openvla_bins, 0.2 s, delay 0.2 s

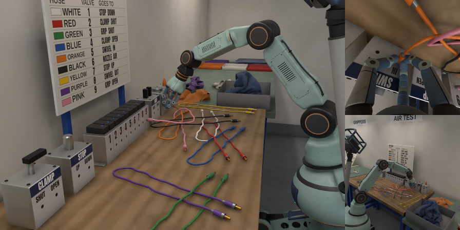R -30 -52 1506, -45 79 42, -31 30 -90, 6, tips 0 -18 146, 10 4 148, 0 3 145. Base. Camera 461, -1 -95 -30

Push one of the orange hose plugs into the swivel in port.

122 128 130 128 128 128 21 128 128 128 128 128 128 128 128 128 128 128 128
